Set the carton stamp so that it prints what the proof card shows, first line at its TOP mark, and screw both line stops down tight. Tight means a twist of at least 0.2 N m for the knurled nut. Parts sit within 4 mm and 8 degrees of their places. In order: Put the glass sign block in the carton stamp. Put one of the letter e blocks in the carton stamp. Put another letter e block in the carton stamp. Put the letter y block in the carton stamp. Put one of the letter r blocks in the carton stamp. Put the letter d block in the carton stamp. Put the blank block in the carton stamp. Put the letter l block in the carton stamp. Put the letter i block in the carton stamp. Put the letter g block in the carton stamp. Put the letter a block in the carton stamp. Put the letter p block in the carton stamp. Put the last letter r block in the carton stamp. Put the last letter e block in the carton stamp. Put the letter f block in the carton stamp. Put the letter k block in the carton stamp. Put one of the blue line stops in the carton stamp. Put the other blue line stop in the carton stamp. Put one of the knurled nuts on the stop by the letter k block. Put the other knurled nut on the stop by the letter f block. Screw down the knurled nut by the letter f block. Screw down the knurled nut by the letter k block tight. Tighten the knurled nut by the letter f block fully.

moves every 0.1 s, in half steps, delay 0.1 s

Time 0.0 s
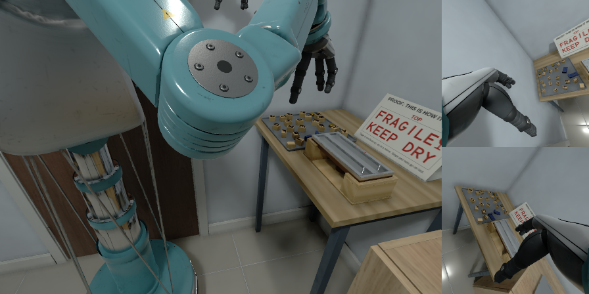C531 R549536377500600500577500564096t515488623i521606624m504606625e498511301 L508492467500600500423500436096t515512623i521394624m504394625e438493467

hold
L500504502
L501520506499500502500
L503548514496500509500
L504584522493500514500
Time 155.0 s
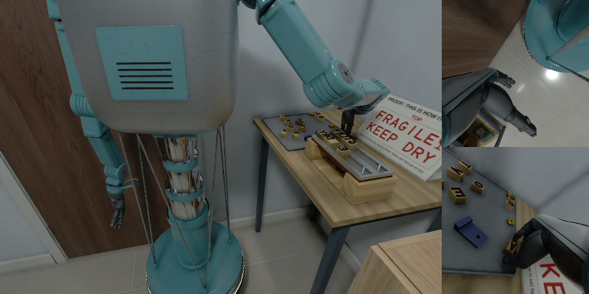C531 R621603456500600500521500598025t515519624i515575626m506543574e565535390 L391674402497557418525421444096t515512623i521394624m504394625e397555420

Rt500505500i500493500
hold
Rt500505500i500493500
Rt500504500i500493499
Rt500504500i500493500
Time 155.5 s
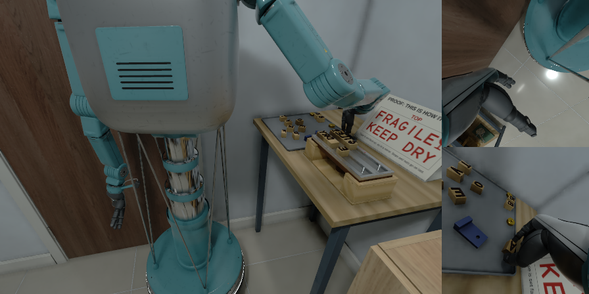C531 R621603456500600500521500598017t515524624i515568626m506543574e565535390 L391674402497557418525421444096t515512623i521394624m504394625e397555420

Rt500504500i500494500
Rt500502499i500498499
R500502500t500507498i501493497m500500498
Rt501512497i502489496m500500497
Rt501513497i502488496
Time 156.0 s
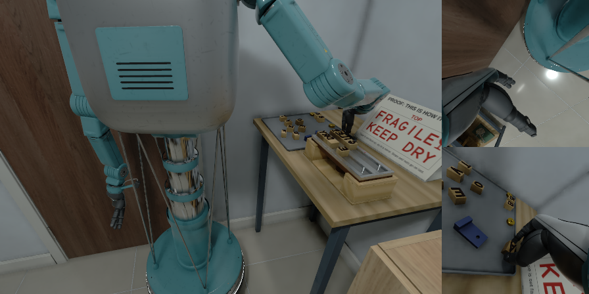C531 R621603456500600500521500598014t515525624i515564625m506544574e565535390 L391674402497557418525421444096t515512623i521394624m504394625e397555420

Rt501513497m500500497
Rm500500497
Rm500500497
Rm500500497
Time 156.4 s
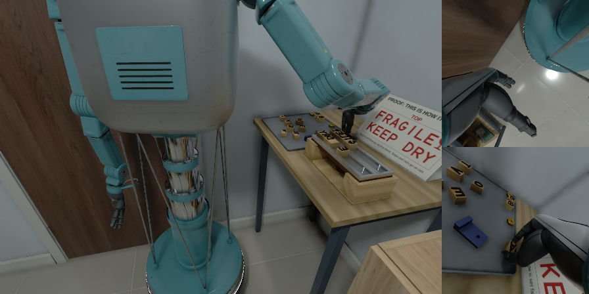C531 R621603456500600500521500598013t515526624i516564625m506544570e565535390 L391674402497557418525421444096t515512623i521394624m504394625e397555420

hold
R500488500m500500497
R500468500
R502444500m500500497
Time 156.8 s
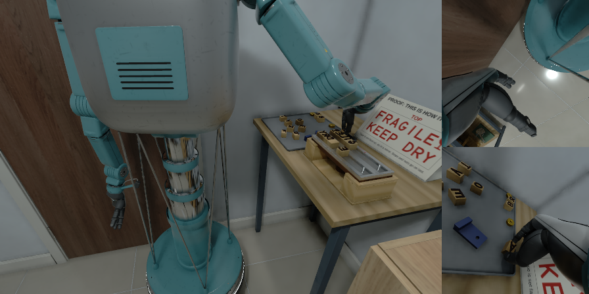C531 R621601456500600500521500598013t515526624i516564625m506544566e565535389 L391674402497557418525421444096t515512623i521394624m504394625e397555420

R500424502
R500412500
R500410500m500501498
R496426493500492500500
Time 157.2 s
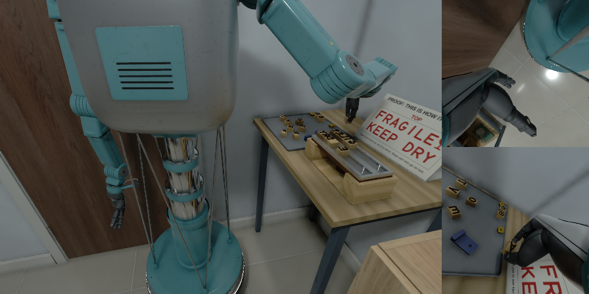C531 R621584456500600500521500598013t515526624i516564625m506544564e566530384 L391674402497557418525421444096t515512623i521394624m504394625e397555420

R490454478500478500500
R489478466500466500500
R489494464500464502500
R489502464500464502500
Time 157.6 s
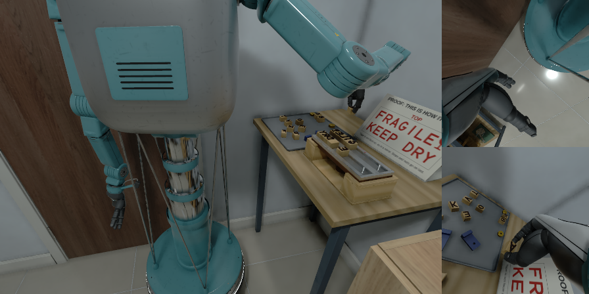C531 R619576451500600500504500600013t515526624i516564625m506545563e568525379 L391674402497557418525421444096t515512623i521394624m504394625e397555420

R488502462500464500500
R488498462500464500500
R488498462500464500500
R487500464498464500500
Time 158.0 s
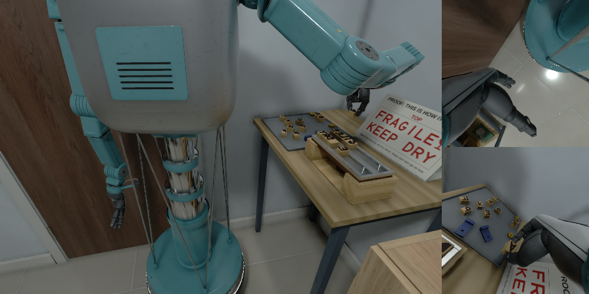C531 R616576443500600501477500597013t515526624i516564625m506545563e569522378 L391674402497557418525421444096t515512623i521394624m504394625e397555420

R487500464498466500500
R487500464498466500500
R486498462500464502500
R488498462500464502500
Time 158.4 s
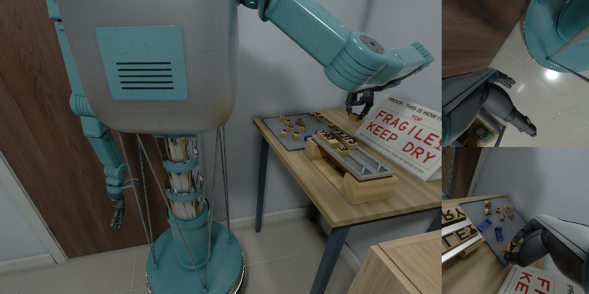C531 R613576435500600500453500588013t515526624i516564625m506545563e570520377 L391674402497557418525421444096t515512623i521394624m504394625e397555420

R489500464500464500500
R487500464498466500500
R487500464498466500500
R486500462498464500500
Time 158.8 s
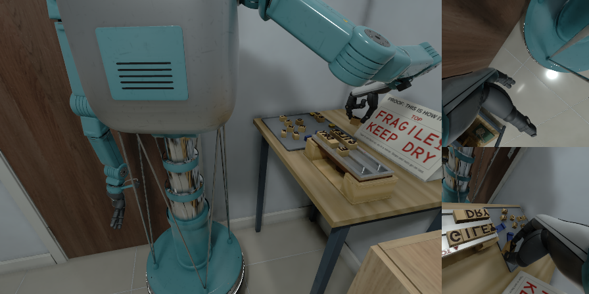C531 R611575427500600500432500573013t515526624i516564625m506545563e571517376 L391674402497557418525421444096t515512623i521394624m504394625e397555420

R486500462500464500500
R487500464500464500500
R485500465498464500500
R485500465498464500500
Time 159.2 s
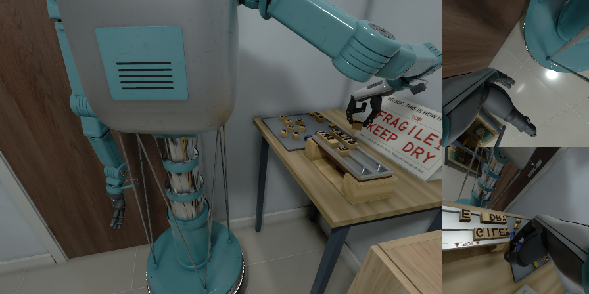C531 R608575419500600500415500552013t515526624i516564625m506545563e572515375 L391674402497557418525421444096t515512623i521394624m504394625e397555420

R486500462500466500500
R486500462500466500500
R486500462498464500500
R488500462498464500500
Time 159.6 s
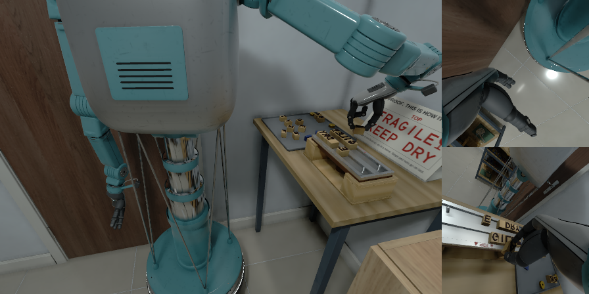C531 R605575411500600500404500528013t515526624i516564625m506545563e572512373 L391674402497557418525421444096t515512623i521394624m504394625e397555420

R488500462500464500500
R486500462500466500500e498478486
R486498462500466500500
R487498466500466500500t502513497i501489497
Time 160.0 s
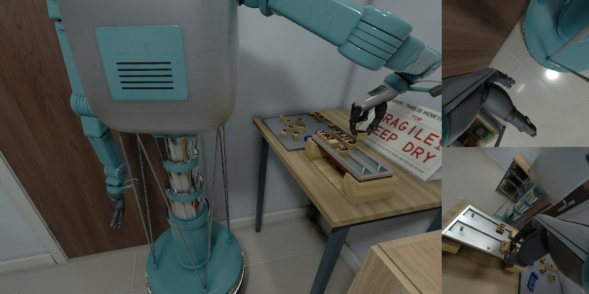C531 R602575403500600500400500502013t515526624i516564625m506545563e572508370 L391674402497557418525421444096t515512623i521394624m504394625e397555421

R488502470498470500500
R490506478498476500500
R493512489500486500500
R496518499500494500500
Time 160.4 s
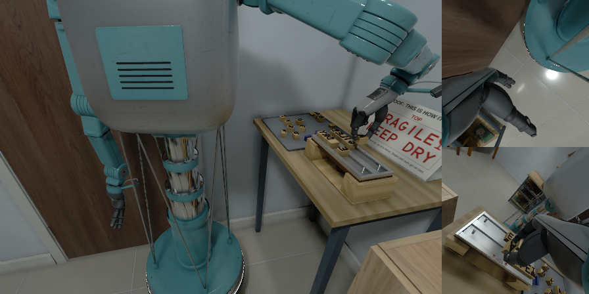C531 R600576397500600499402500482013t516526624i515564625m506545562e571505368 L391674402497557418525421444096t515512623i521394624m504394625e398555421

R497524505
R498524509
R500520508
R499514504
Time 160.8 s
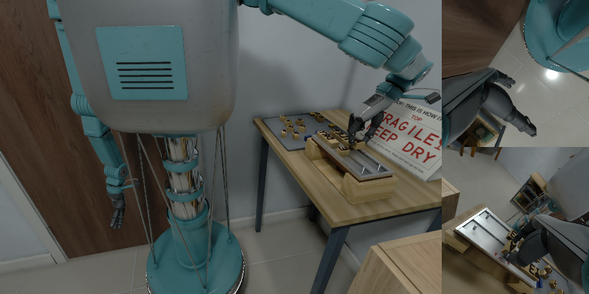C531 R599581398500600499402500481013t516526624i515564625m506545562e571507369 L391674402497557418525421444096t515512623i521394624m504394625e398555421

hold
R500502502
hold
R500500500500498500500
hold
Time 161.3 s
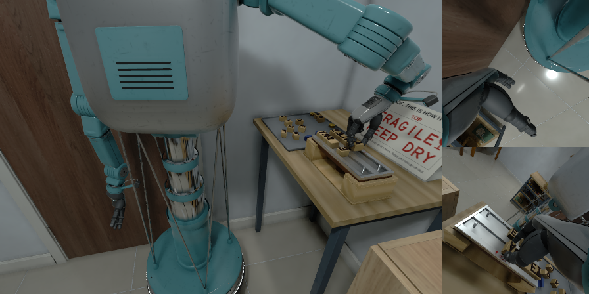C531 R599582399500600499402500481013t516526624i515564625m506545562e571508370 L391674402497557418525421444096t515512623i521394624m504394625e398555421

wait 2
R500500500500498500500
R500502502500496500500
R500504502500496500500
R500506500
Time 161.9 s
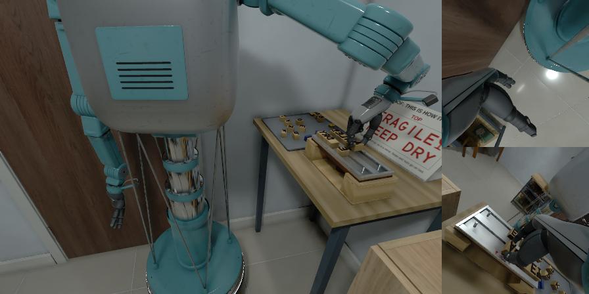C531 R599582399500600499402500478013t516526624i515564625m506545562e571508370 L391674402497557418525421444096t515512623i521394624m504394625e398555421

R500508498
R500510500
R500508502t500512497
R500504502
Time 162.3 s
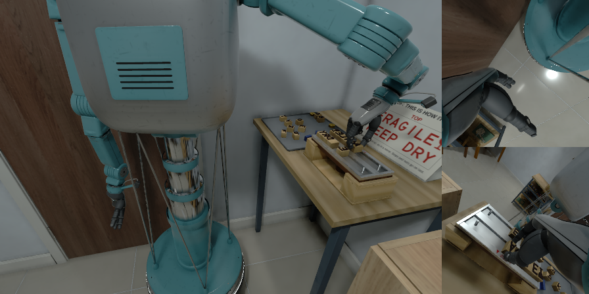C531 R599584399500600499403500478013t516526624i515564625m506545562e572508370 L391674402497557418525421444096t515512623i521394624m504394625e398555421

R499502502
R499500504
hold
hold
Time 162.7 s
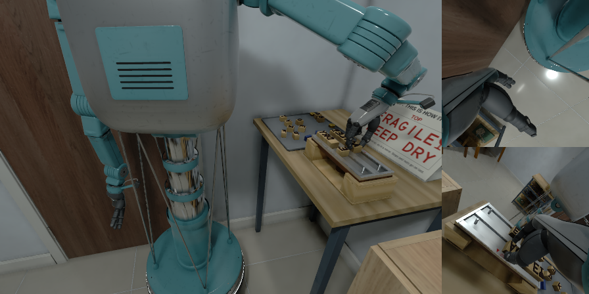C531 R599584399500600499403500478013t516526624i515564625m506545562e572509371 L391674402497557418525421444096t515512623i521394624m504394625e398555421

hold
Rt500506499i501494499
Rt499500500i500499500
Rt500499500i500501500
Rt500498500i500501500
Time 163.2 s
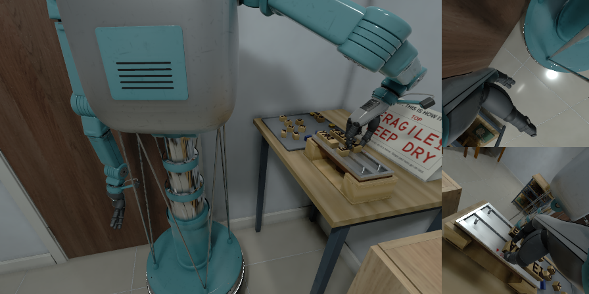C531 R599584399500600499403500478014t516526624i515565625m506545562e572509371 L391674402497557418525421444096t515512623i521394624m504394625e398555421

Rt500498500i500502500
Rt500498500i500502500
Rt500498500
Rt500499500i500503500m500499503
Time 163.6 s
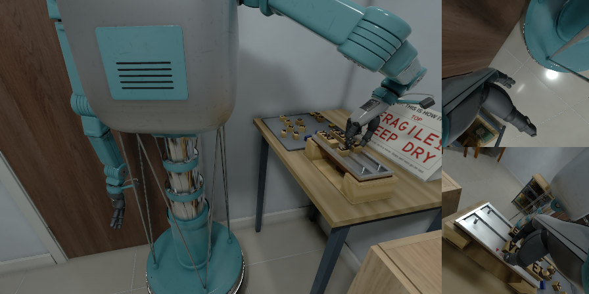C531 R599584400500600499403500478018t515523624i515567625m506545562e572509371 L391674402497557418525421444096t515512623i521394624m504394625e398555421

Ri500503500m500499506
Rm500500507
Rm500500506
Rm500500502
